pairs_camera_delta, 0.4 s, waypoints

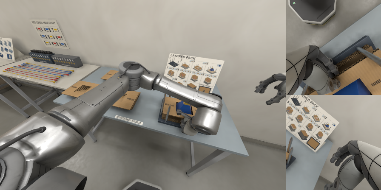R 548 3 429, 1 69 72, 33 -69 65, 56, tips 13 15 134, 26 87 135, 7 87 135, -11 43 71. L 246 141 559, 26 -25 93, 11 -95 -29, 6, tips 16 -35 134, 26 -57 136, 7 -58 135, -11 -46 60. Base. Head 14 41. Camera 552, 0 -75 -66

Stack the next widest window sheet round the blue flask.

R: position x=+0 y=+0 z=+0 rotation rx=+0.1 ry=-0.2 rz=+0.1 grip=+1 thumb thumb_x=+0 thumb_y=+0 thumb_z=+0 index index_x=+0 index_y=+0 index_z=+0 middle middle_x=+0 middle_y=-1 middle_z=+0 ring ring_x=+0 ring_y=+0 ring_z=+0 | L: position x=-3 y=+8 z=-3 rotation rx=-9.0 ry=-2.3 rz=+2.5 grip=+29 thumb thumb_x=-2 thumb_y=+12 thumb_z=+0 index index_x=-1 index_y=-20 index_z=+0 middle middle_x=+0 middle_y=-16 middle_z=+0 ring ring_x=+0 ring_y=+1 ring_z=+7 | base forward=+0 left=-1 turn_left=+0.0 | head pan=-0.1 tilt=+0.0
